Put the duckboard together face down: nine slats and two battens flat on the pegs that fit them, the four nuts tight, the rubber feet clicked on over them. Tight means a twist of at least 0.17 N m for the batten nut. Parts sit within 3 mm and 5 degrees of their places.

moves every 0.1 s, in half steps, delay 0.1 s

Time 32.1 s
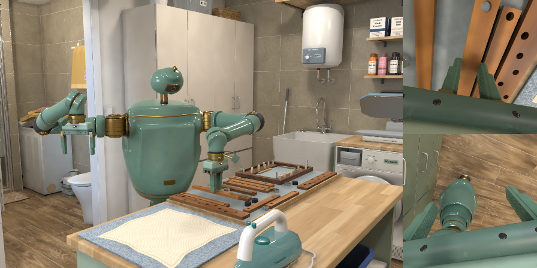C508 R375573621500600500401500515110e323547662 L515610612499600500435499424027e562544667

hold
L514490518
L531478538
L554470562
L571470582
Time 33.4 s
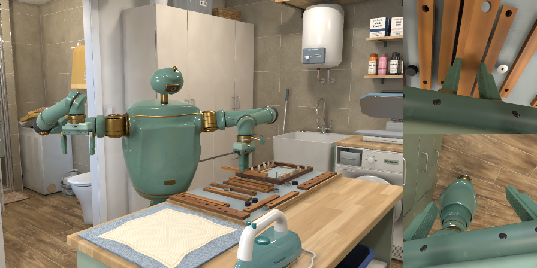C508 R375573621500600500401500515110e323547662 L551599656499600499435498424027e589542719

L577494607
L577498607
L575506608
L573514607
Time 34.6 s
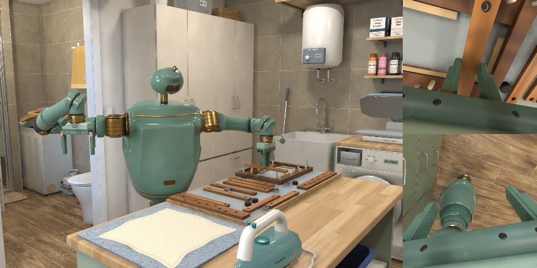C508 R375573621500600500401500515110e323546662 L582607701500600500435500424027e573561773

L500502500
L500510500
L499518498
L497524499
L500526500
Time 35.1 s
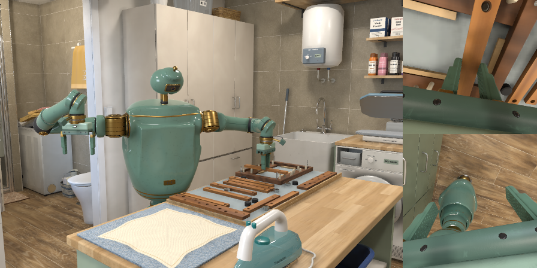C508 R375573621500600500401500515110e323546662 L582609701500600500435500424027e573561773

L501524502
L501522502
L500514500
L500506500
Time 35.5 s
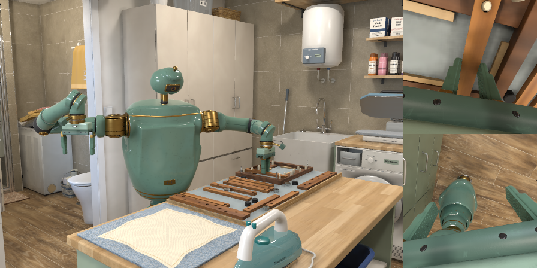C508 R375573621500600500401500515110e323546662 L582614701500600500435500424027e572562773

hold
hold
L498500501498500501514
L498500501498500501507
L500500500
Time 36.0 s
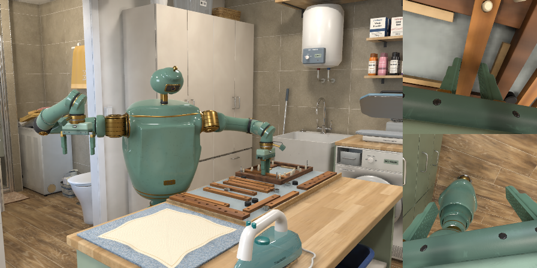C508 R375573621500600500401500515110e323546662 L582615701500600499435499424041e572562773

hold
L499490498e501504497
L494474494e506498492
L477466474e520484477
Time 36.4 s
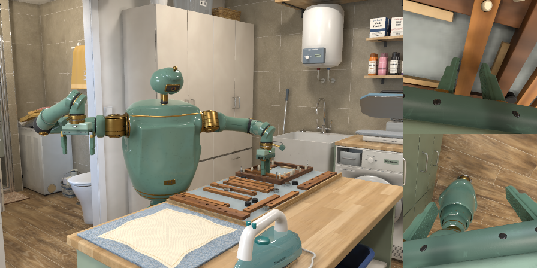C508 R375573621500600500401500515110e323547662 L582615701500600499435499424034e572563773

L454468448e538470450
R500500500 L437480428502500499500e551460424
L427494419e552456403
L431506424
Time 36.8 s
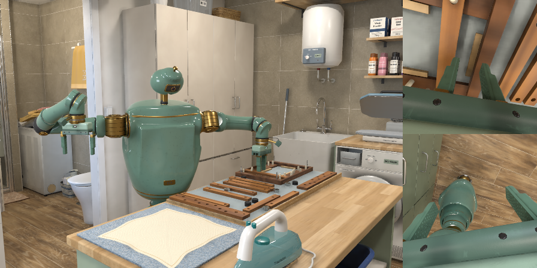C508 R375573621499600500401499515110e323547662 L574608691500600499435500424034e579557763

L441514435
L457520453
L474524473
L487518487
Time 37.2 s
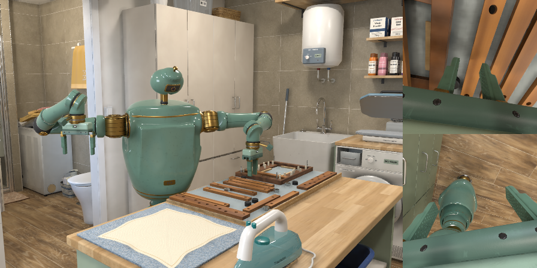C508 R375573621499600500401499515110e323547662 L562611678500600500435500424034e587550744

hold
hold
hold
hold
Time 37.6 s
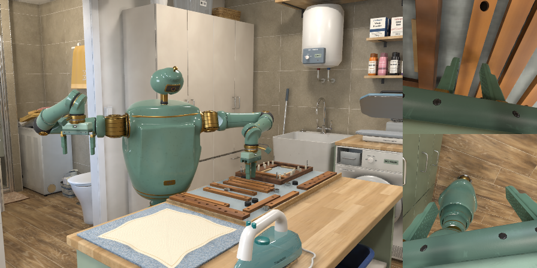C508 R375573621499600500401500515110e323547662 L560614675500600500435500424034e588550742

hold
L503500501
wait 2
L500498500
hold
L500500500
L500508500
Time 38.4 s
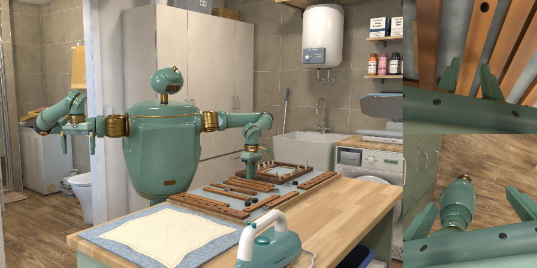C508 R375573621500600500401500515110e323547662 L560613675500600500435499424034e588550742

L498514501
L498516501
L500514500
L500510500
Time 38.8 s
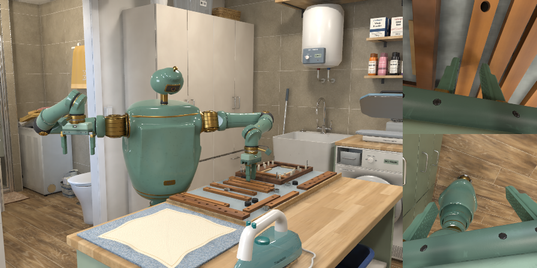C508 R375573621499600500401500515110e323547662 L560616675499600500435499424034e588550742

hold
hold
L501500502
L501500502500500500466
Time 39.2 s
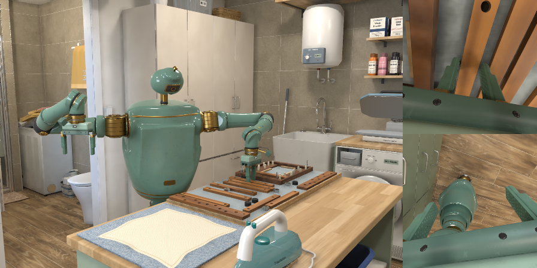C508 R375573621499600500401500515110e323547662 L560617675499600500435499424034e588550741

hold
hold
hold
L500492500
L500478500
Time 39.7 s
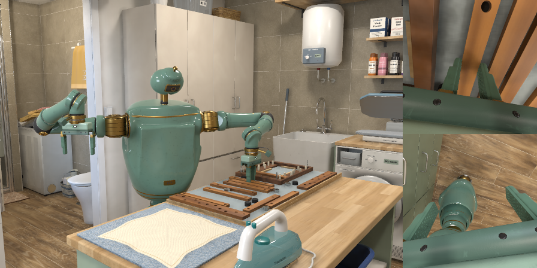C508 R375573621499600500401500515110e323547662 L560618675500600500435499424027e588550742

L498468501
L498464501
L500470500
hold
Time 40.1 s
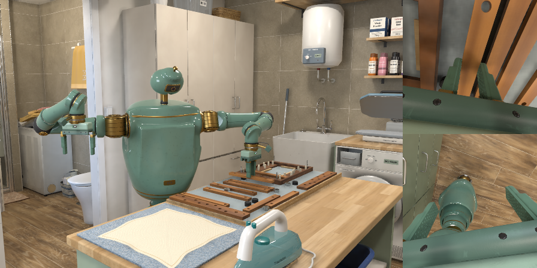C508 R375573621499600500401500515110e323547662 L560611675500600499435499424027e588550742

L500496500
hold
hold
L504474505500508500500
L510448511500520500500
